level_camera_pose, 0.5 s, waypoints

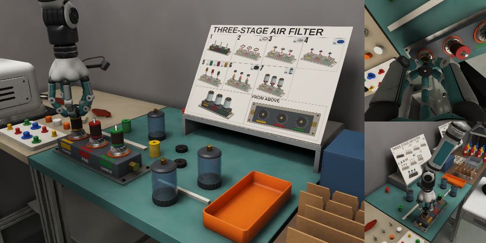R -308 263 854, 0 100 0, -48 0 -88, 29, tips 0 -22 147, 21 -6 146, 13 18 146, -13 19 146, -22 -7 146. Base. Camera 391, -1 33 94, 100 3 0
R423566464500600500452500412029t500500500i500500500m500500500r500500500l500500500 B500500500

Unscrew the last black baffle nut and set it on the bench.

R423566464500600500448500415031t500499500i501500500m500501500r499500500l499500500
